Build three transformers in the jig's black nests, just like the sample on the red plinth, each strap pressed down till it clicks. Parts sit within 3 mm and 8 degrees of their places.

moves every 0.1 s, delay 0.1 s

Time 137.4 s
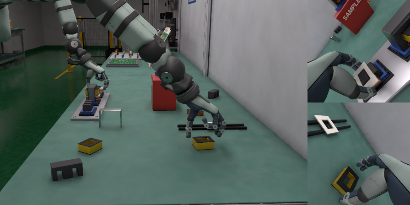C515 R535578450500600500598500518069t513499604i520581605m505580605r492534555e457482443 L439575582500600496400500497053t514494605i519428606m505429606r491464548e394460594

R498509502t499510500i500490500m500489500
Rt499511500i500490500m500489500 L498498500t500501500i500498500m500499500
Rt500501500i500499500m500499500 L498496500m500498500
Rt501506500i500498500m500498500r500500499 L498495501t500503500i500496500m500496500
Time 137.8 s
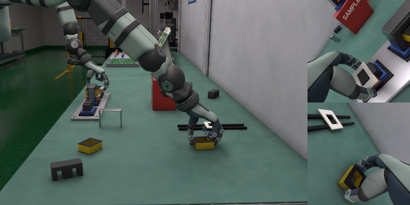C515 R535583450500600500598500519048t512509605i520569605m505569605r492534555e458487445 L439575582500600496400500497056t513496605i519427606m505428606r491464548e395460594

Rt501516498i499494500m500494499r500500498 L498493501t500507500i500493500m500491500r500501502
Rt501523496i499489499m500489498r500500497 L498485503500498500500t500510500i500492500m500489500r500501504
R499496500 L498477507500495500500t500511499i500491500m500488500r500501505
R498492500t501523495i499487498m500487497r500500498 L497479517500491500500r500501504
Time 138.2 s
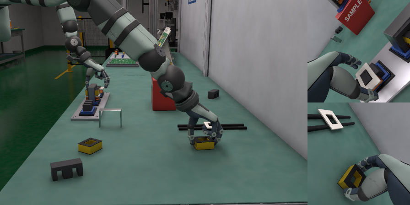C515 R535583450500600500598500519045t513511604i520569606m505569605r492534554e458487445 L438571582500600496400500496070t513502605i519420606m505420606r491465550e393456594

R497488502r500500498 L495485527500488500500t499503499i500495499m500496499r500501503
R490485512r500500498 L493493533500487500500r500501502
R483483524r500500498e498480493 L494499534501486500500
R475483536500501500500 L496503535501485500500r500500501
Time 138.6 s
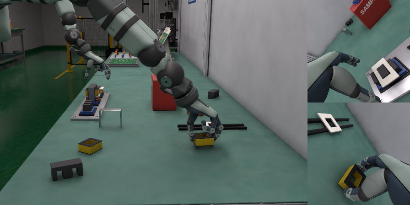C515 R534579452500600500598500518045t512511604i520568605m505568605r492534551e458482444 L437565592500600496402500481081t513509604i520413605m505412605r492466554e389450596

R468485544r500500498 L496504535501484500500
R463486547500501500500 L495504535500483500500
R460487549500501501500 L494505535500483500500
R459487551500502501500r500501499 L494506534501483500500
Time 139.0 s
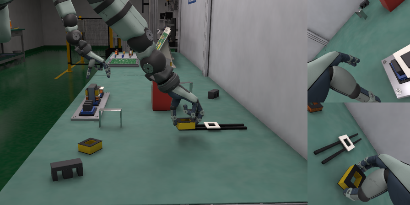C515 R522573468500600500599500517045t512511604i520568605m505568605r492534549e456472441 L436567606501600497409500459081t512509604i520412605m505412605r492466555e387452600

R460487553500502500500e505487517 L494506533501483500500
R461488553500502500500 L495505532501483500500
R462489552 L495504531501483500500
R461490553500501500500t502523495r500501499 L495504530501482500500
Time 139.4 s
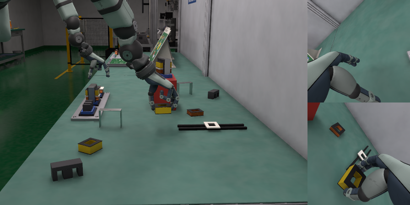C515 R506568490500600500599500514045t512511604i520568605m505568605r492535548e457465448 L434569620501600498422500438081t512509604i520412605m505412605r491466555e387455603

R461489553500502500500 L495505531500482500500
R461489554 L496505531500483500500
R461490555500502501500 L496505532501483500500
R460490555500502500500 L496505533501483500500
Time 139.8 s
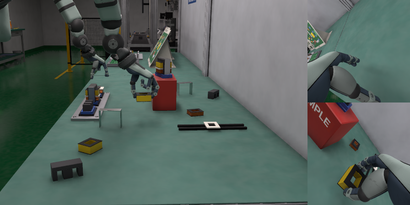C515 R490564512500600500599500513045t513511604i520568605m505568605r492536547e460461468 L432571633501600499440500420081t512509604i520412605m505412605r491466555e387460606

R460490554500502500500e491500565 L495504535501483500500
R461488553500502500500e486500560 L494503535500484500500
R462486552500503500500e480498557 L494503534500484501500
R462486552e475499555 L495504534501484501500
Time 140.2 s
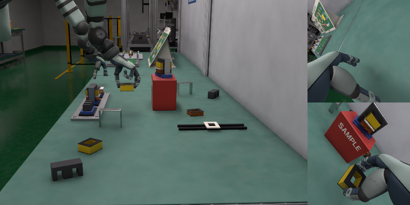C515 R474561535500600500599500510045t513511604i520568605m505568605r492536547e457460494 L431573648501600499461500408081t512509604i520412605m505412605r491466555e387466609

R461488553500502500500e469498554 L496504533501485500500
R461490553e462496553 L496504532501486500500
R461490553500501500500 L495504531500487500500
R462490551500502500500 L495504527500489500500
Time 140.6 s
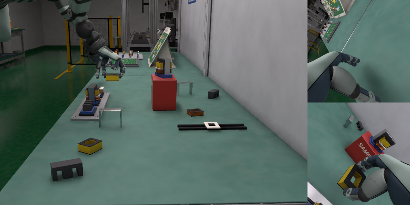C515 R458556557500600500600500507045t513511604i520568605m505568605r492536547e443458517 L429576662500600500482500402081t512509604i520412605m505412605r491466555e387474611

R463494548 L496503521501491500500
R468507541 L498501510
R474520531501500500500e480536524 L499499502
R485527517501501500500e494543514 L500498498500500500500
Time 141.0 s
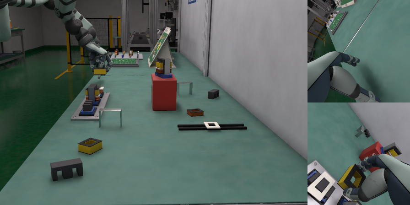C515 R442555578500600499600500505045t513511604i520568605m505568605r492536547e427462533 L427578672500600500495500400081t512509604i520412605m505412605r491466555e386482612

R494528506e498537508
R499521500e499524504 L500499497
R499513499e499514502
Re500508501
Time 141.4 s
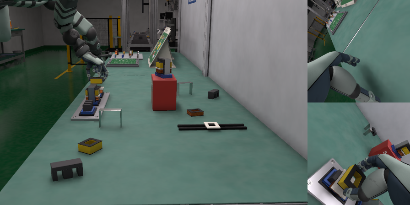C515 R438566583500600500600500504045t513511604i520568605m505568605r492536547e425476537 L428578672500600500495500400081t512509604i520412605m505412605r491466555e386482611

hold
hold
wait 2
R500499498
R500500497 L499498498
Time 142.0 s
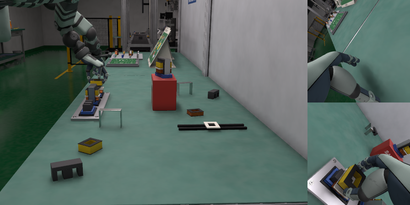C515 R438567583500600500600500504045t513511604i520568605m505568605r492536547e426478537 L427577672500600500495500400081t512509604i520412605m505412605r491466555e386482612

R501500496 L500498497
L500498497
hold
hold
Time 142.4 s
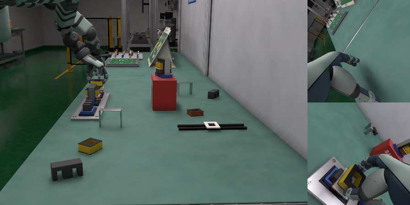C515 R439568582500600500600500504045t513511604i520568605m505568605r492536547e426478536 L428577671500600500495500400081t512509604i520412605m505412605r491466555e386482611

hold
R499500499499500500500
R499502498
R499504498499500499500e499509501
R499504499e498510502
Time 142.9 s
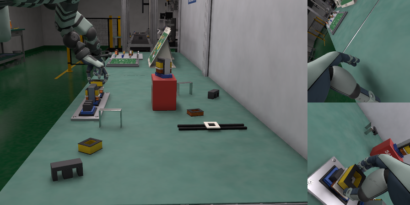C515 R439568582500600499600500504045t513511604i520568605m505568605r492536547e426478537 L428577671500600500495500400081t512509604i520412605m505412605r491466555e386482611

R499503499e498508502
R499503498500500500500e500505500
R500502498e500505501
hold
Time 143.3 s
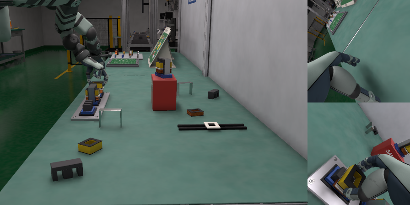C515 R438570582501600498600499504045t513511604i520568605m505568605r492536547e425481537 L428577671500600500495500400081t512509604i520412605m505412605r491466555e386482611

hold
hold
R499500498t501512499i500494500m500493499 L500491499
Rt500499500i500499500m500499500 L500483499
R500500498i500501500m500501500 L500479499
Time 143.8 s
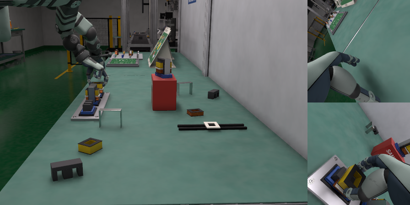C515 R439571582501600498600499504045t513511604i520568605m505568605r492536547e426482537 L428576671500600500495500400081t512509604i520412605m505412605r491466555e386481611

L499480499
R499499498t500501500i500501500m500501500 L499479500
R499497498t500499500i500501500m500501500 L499480500
R499495499t500496500i500505500m500505500 L499481499
